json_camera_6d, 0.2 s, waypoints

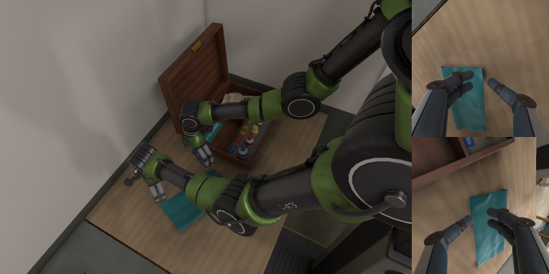R -2 99 1087, 36 84 41, 52 18 -83, 24, tips 0 -21 145, 12 20 146, -12 20 147. L -170 202 1010, 16 77 61, -45 -49 74, 24, tips 0 21 146, 12 -20 147, -12 -20 146. Base. Camera 983, -3 -61 -79
{"right": {"position": [-0.002, 0.099, 1.087], "rotation": [0.771, -0.518, 0.371, 0.524, 0.184, -0.832], "gripper": 0.024, "thumb": [0.000, -0.021, 0.145], "index": [0.012, 0.020, 0.146], "middle": [-0.012, 0.020, 0.147]}, "left": {"position": [-0.170, 0.202, 1.010], "rotation": [-0.877, 0.399, -0.270, -0.453, -0.492, 0.744], "gripper": 0.024, "thumb": [0.000, 0.021, 0.146], "index": [0.012, -0.020, 0.147], "middle": [-0.012, -0.020, 0.146]}, "base": [0.000, 0.000, 0.000]}

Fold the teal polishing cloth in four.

{"right": {"position": [-0.007, 0.076, 1.063], "rotation": [0.770, -0.520, 0.369, 0.522, 0.181, -0.834], "gripper": 0.025, "thumb": [0.000, -0.021, 0.146], "index": [0.012, 0.021, 0.146], "middle": [-0.012, 0.020, 0.146]}, "left": {"position": [-0.170, 0.182, 0.984], "rotation": [-0.876, 0.399, -0.270, -0.453, -0.491, 0.744], "gripper": 0.024, "thumb": [0.000, 0.021, 0.146], "index": [0.012, -0.020, 0.147], "middle": [-0.012, -0.020, 0.146]}, "base": [0.000, 0.000, 0.000]}
